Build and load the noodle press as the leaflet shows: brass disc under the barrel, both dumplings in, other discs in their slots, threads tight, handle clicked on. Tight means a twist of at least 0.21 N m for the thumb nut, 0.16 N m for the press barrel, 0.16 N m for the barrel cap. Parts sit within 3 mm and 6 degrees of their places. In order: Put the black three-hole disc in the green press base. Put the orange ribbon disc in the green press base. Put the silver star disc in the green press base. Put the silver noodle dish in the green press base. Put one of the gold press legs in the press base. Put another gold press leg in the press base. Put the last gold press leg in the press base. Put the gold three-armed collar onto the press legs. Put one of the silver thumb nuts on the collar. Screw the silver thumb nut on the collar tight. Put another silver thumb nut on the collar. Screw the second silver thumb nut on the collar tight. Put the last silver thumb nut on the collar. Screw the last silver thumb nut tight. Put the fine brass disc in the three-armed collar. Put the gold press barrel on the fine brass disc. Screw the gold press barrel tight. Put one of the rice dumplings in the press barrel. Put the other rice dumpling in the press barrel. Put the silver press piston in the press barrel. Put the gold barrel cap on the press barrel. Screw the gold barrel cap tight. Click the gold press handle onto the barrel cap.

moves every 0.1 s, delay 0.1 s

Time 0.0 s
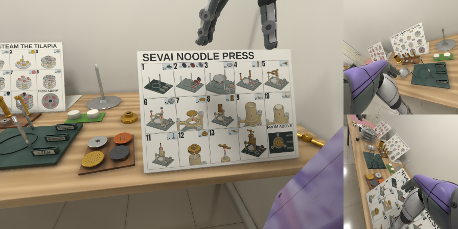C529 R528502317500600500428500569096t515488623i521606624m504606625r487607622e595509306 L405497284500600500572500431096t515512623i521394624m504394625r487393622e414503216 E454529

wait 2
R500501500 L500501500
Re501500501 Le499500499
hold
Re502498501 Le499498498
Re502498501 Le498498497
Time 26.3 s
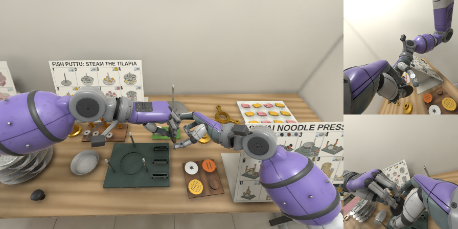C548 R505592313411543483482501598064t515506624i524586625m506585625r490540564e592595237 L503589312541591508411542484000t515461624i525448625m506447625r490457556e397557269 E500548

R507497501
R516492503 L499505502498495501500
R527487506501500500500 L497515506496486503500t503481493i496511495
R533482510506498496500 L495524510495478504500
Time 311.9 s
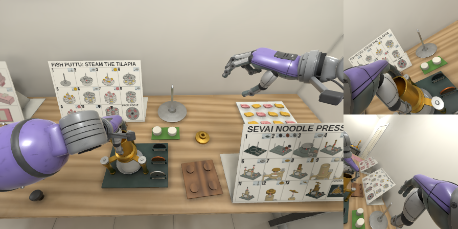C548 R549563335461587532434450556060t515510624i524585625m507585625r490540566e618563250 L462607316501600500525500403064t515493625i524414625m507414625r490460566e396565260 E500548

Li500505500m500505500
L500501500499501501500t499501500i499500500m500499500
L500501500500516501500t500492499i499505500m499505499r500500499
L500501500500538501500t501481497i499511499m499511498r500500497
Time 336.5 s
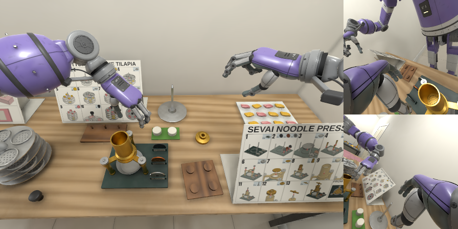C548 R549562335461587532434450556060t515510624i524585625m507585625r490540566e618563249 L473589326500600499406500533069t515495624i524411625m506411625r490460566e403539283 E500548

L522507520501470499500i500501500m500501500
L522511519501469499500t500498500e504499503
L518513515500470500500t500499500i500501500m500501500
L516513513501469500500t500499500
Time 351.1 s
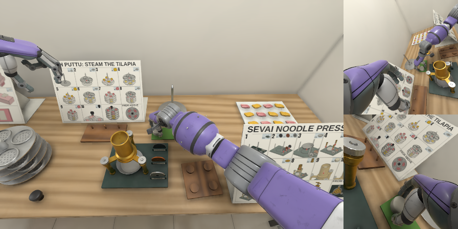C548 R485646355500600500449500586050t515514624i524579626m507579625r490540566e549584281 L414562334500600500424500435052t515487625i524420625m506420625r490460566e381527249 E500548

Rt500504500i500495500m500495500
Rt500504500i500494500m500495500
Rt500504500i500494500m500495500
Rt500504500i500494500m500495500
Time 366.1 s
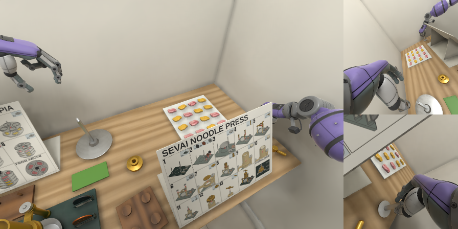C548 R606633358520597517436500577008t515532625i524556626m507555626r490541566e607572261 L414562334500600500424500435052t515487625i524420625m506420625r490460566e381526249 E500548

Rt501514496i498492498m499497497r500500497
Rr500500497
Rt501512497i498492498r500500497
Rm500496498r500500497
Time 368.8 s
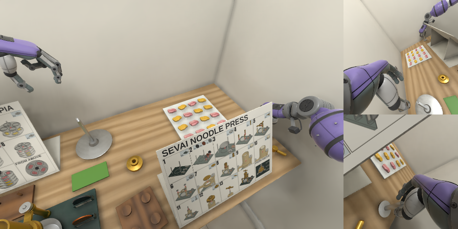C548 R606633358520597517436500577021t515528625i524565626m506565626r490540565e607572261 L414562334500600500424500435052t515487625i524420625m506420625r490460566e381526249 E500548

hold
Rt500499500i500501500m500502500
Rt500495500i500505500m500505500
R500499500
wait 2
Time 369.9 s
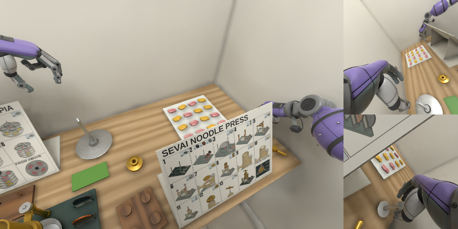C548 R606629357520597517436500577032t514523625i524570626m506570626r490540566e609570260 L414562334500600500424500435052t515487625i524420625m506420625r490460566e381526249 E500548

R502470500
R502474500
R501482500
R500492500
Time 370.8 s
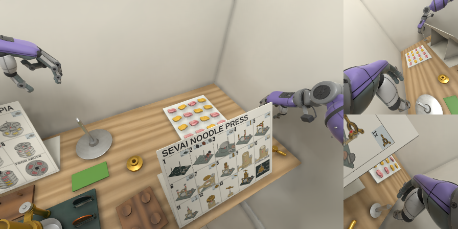C548 R607618357520597517436500577032t514523625i524570626m506570626r490540566e612566259 L414562334500600500424500435052t515487625i524420625m506420625r490460566e381526249 E500548

R498500499505490495500
hold
R499501500500499500500
hold
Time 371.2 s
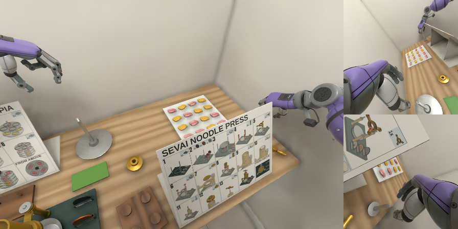C548 R606617357524594525427500568032t514523625i524570626m506570626r490540566e613566258 L414562334500600500424500435052t515487625i524420625m506420625r490460566e381526249 E500548

hold
R499507500
R499515500
R499520500e496505501
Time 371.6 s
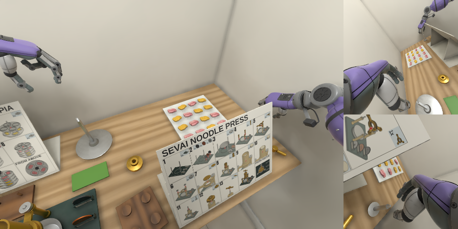C548 R606619357523594525426500567032t514523625i524570626m506570626r490540566e612568258 L414562334500600500424500435052t515487625i524420625m506420625r490460566e381526249 E500548

R500520500e496504501
R501520500
R500519500
R500517500
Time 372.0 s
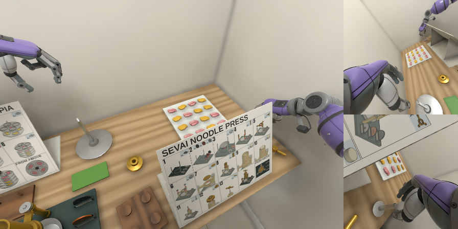C548 R606628357523594525426500567032t514523625i524570626m506570626r490540566e610570259 L414562334500600500424500435052t515487625i524420625m506420625r490460566e381526249 E500548

R500513500
R500508499
hold
R500500500
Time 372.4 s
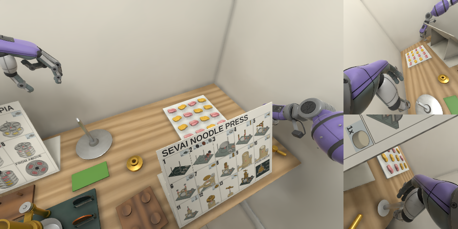C548 R606633357523594525426500567032t514523625i524570626m506570626r490540566e608571260 L414562334500600500424500435052t515487625i524420625m506420625r490460566e381526249 E500548

hold
Rt501505500i500496500m500497500
Rt501507500i500494500m500494500
Rt500507500i500494500
Rt500506500i500494500m500494500
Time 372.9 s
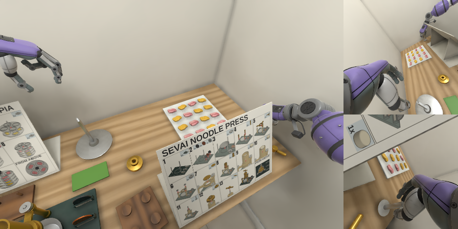C548 R606633357524594525426500567022t515528625i524565626m506566626r490540566e608571260 L414562334500600500424500435052t515487625i524420625m506420625r490460566e381526249 E500548

Rt500505500i500494500m500494500
Rt500505500i500494500m500494500
Rt500505500i500494500m500494500
Rt500501500i500494500m500494500
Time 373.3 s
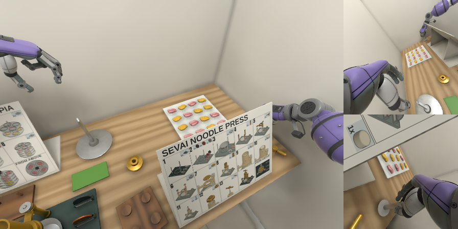C548 R606633357524594525426500567011t515533625i524559626m506559626r490540566e608571260 L414562334500600500424500435052t515487625i524420625m506420625r490460566e381526249 E500548

Rt500500499i500493499m500499499
Rt500506498i499498499m500497498
Rt501513496i499498498m500495497r500500498
Rt501514496i499498498r500500497
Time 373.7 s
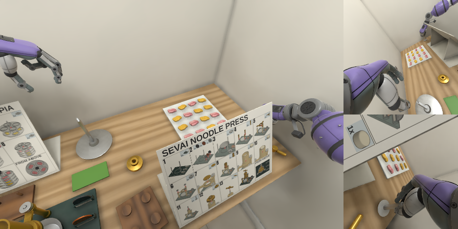C548 R606633357524594525426500567007t515534625i524554626m506557626r490540566e608571260 L414562334500600500424500435052t515487625i524420625m506420625r490460566e381526249 E500548

Rt501512497i499496499r500500497
Rm500494497r500500497
Rr500500497
Rr500500497
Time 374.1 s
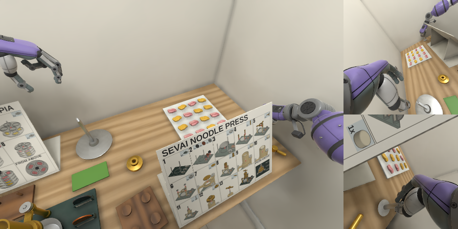C548 R606633357524594525426500567006t515535625i524555626m507558626r490540562e608571260 L414562334500600500424500435052t515487625i524420625m506420625r490460566e381526249 E500548

hold
Ri499496498r500501497
hold
hold
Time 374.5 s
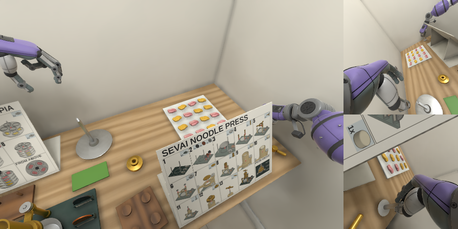C548 R606633357524594525426500567006t515535625i524555626m507558626r490541558e608571260 L414562334500600500424500435052t515487625i524420625m506420625r490460566e381526249 E500548

Rr500501499
hold
hold
Rr500501499
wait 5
R500494500
R500488500
R500481500
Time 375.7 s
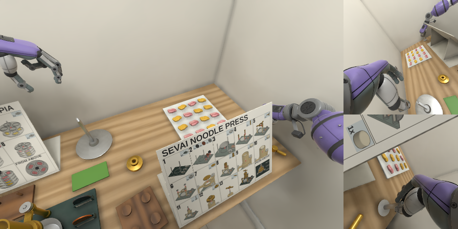C548 R606632357523594525426501567006t515536625i524555625m507558626r490543556e609571259 L414562334500600500424500435052t515487625i524420625m506420625r490460566e381526249 E500548

R500478500
R500480500t501512496i499495498m499492497
R500486500t501514495i499494498
R500493500
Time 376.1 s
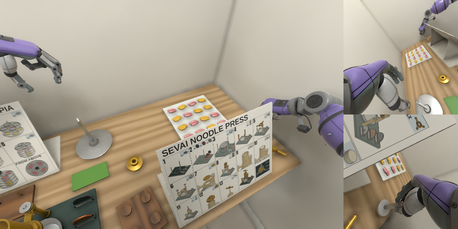C548 R606624357524594525426500568005t516536625i524555625m506558626r490543556e612568258 L414562334500600500424500435052t515487625i524420625m506420625r490460566e381526249 E500548

Rm499491496
hold
hold
R500490500
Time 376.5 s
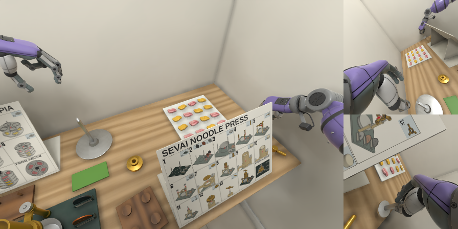C548 R606623357524594525426500567004t516537624i524555625m506558626r490543556e612568258 L414562334500600500424500435052t515487625i524420625m506420625r490460566e381526249 E500548

R500478500
R500463500500500501500
R500456499500499501500
R500449499
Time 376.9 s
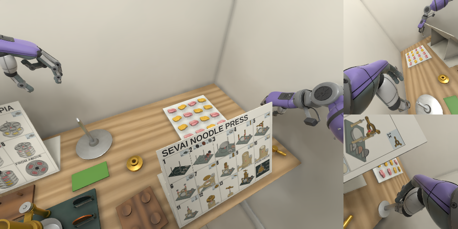C548 R606612357523594525426500567004t516537624i524554625m506558626r490543556e615563258 L414562334500600500424500435052t515487625i524420625m506420625r490460566e381526249 E500548

R498446498500499501500
R491447496
R483449493500499501500
R471459489
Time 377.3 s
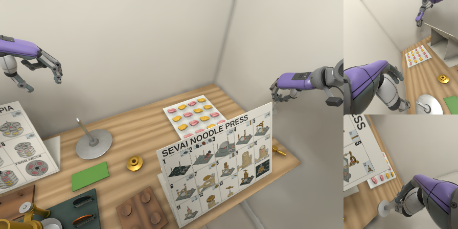C548 R603590356522594526425499566004t516537624i524554625m506558626r490543556e619555258 L414562334500600500424500435052t515487625i524420625m506420625r490460566e381526249 E500548

R461468485500499501500
R453478482500499501500t499512496m500491495
R450486482500498501500
R449493482
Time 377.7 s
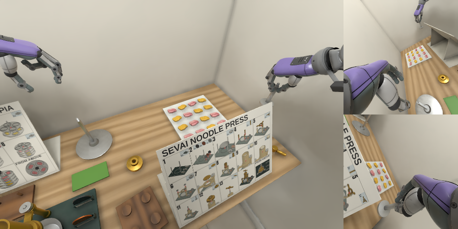C548 R589579350521594526425499566004t516537624i524554625m506558626r490543556e620553257 L414562334500600500424500435052t515487625i524420625m506420625r490460566e381526249 E500548

R448497480499499502500
R448499480
R449500480500499501500
R454499482
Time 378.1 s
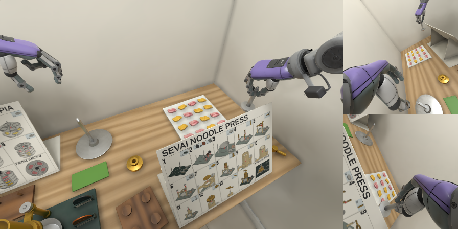C548 R568577342519595526424498565004t516537624i524554625m506558626r490543556e618556259 L414562334500600500424500435052t515487625i524420625m506420625r490460566e381526249 E500548

R459499484500499501500
R469499489
R478500492
R488500496
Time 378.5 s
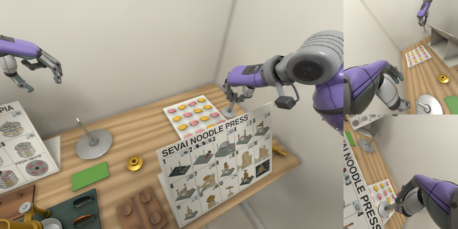C548 R550577335518595527423497564004t516537624i524554625m506558626r490543556e612561265 L414562334500600500424500435052t515487625i524420625m506420625r490460566e381526249 E500548

hold
R500499500
hold
hold
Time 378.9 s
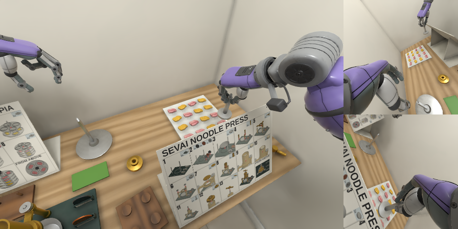C548 R548577335518595526423497564004t516537624i524554625m506558626r490543556e611561266 L414562334500600500424500435052t515487625i524420625m506420625r490460566e381526249 E500548

B499502501
B498505503
Rt498513496 B496508505
B494512508
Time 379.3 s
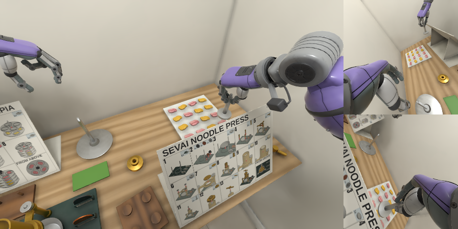C548 R548577334518595526423497564004t516537624i524554625m506558626r490543556e611561265 L414562334500600500424500435052t515487625i524420625m506420625r490460566e381526249 E500548

B493515510
B491519512
B490521513
B488524515
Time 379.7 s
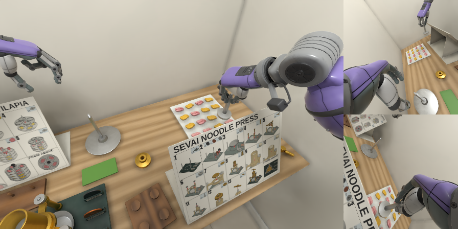C548 R548577334518595526423497564004t515537625i524554625m506558626r490543556e610561265 L414562334500600500424500435052t515487625i524420625m506420625r490460566e380526248 E500548

B487527517
B485530519
B484532521
B483534522
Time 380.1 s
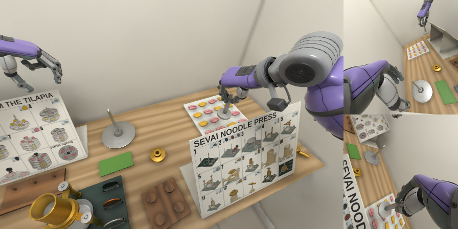C548 R548577335518595526423497564004t515537625i524554625m506558626r490543556e611561265 L414562334500600500424500435052t515487625i524420625m506420625r490460566e381526249 E500548

B483535522
B482537523
B481538524
B480540526
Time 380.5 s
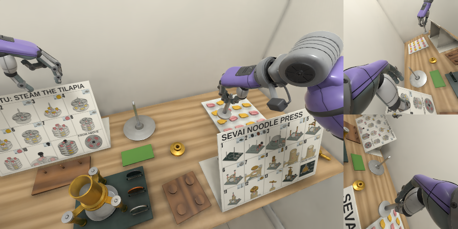C548 R548577335518595526423497564004t515537625i524554625m506558626r490543556e611561265 L414562334500600500424500435052t515487625i524420625m506420625r490460566e381526249 E500548

B480540526
B480540526
B480540526
B481540525
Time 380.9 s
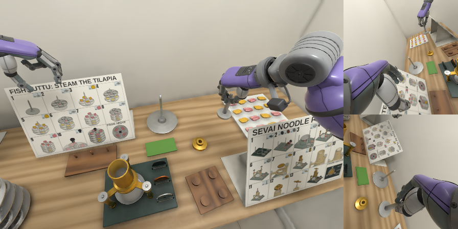C548 R548577335518595526423497564004t515537625i524554625m506558626r490543556e611561265 L414562334500600500424500435052t515487625i524420625m506420625r490460566e381526249 E500548

B481540525
B481538525
B481536524
B482535523
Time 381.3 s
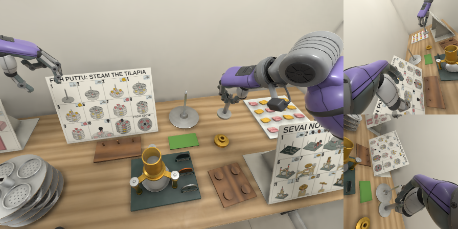C548 R548577334518595526423497564004t515537625i524554625m506558626r490543556e609561265 L414562334500600500424500435052t515487625i524420625m506420625r490460566e379526247 E500548

B484534521
B485533520
B486530519
B486528518
